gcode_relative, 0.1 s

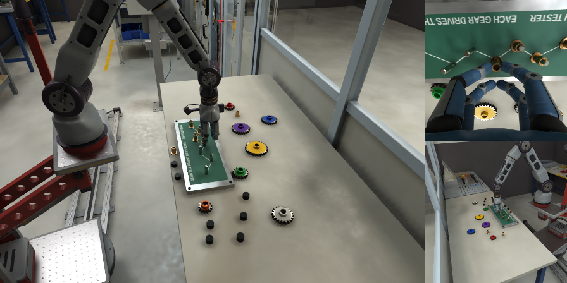R 706 -163 909, 0 0 -100, 22 98 0, 12, tips 18 -13 146, 18 15 147, -18 8 145, -18 -8 145. Base. Camera 358 -970 1548, 33 73 -60, 91 -41 0

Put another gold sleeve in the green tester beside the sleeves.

G91 G1 X0.7 Y-0.1 Z-5.5 A0.0 B0.0 C0.0 S0.0
